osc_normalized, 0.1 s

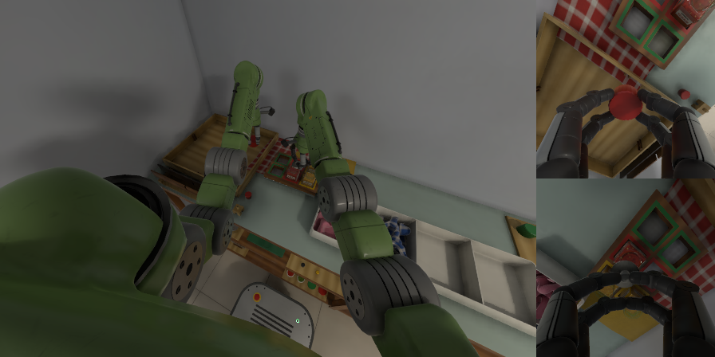R 609 130 127, -1 -2 -100, 73 68 -2, 8, tips 18 -12 131, 18 12 130, -18 6 128, -18 -6 128. L 618 356 165, -1 1 -100, -84 -54 0, 30, tips 19 23 146, 18 -23 146, -18 -23 146, -18 23 146. Base. Head 26 53. Camera 102 35 677, 54 26 -80, 43 -90 0

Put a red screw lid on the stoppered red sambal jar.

[0.005, 0.016, -0.016, 0.000, 0.000, 0.000, 1.00, 0.000, 0.000, 0.000, 0.000, 0.000, 0.000, 0.000, 0.000, 0.000, 0.000, 0.000, 0.000, 0.000, 0.000, 0.000, 0.000, 0.000, 0.000, 0.75, 0.000, 0.000, 0.000, 0.000, 0.000, 0.000, 0.000, 0.000, 0.000, 0.000, 0.000, 0.000, 0.000, 0.000, 0.000, 0.000, 0.000]
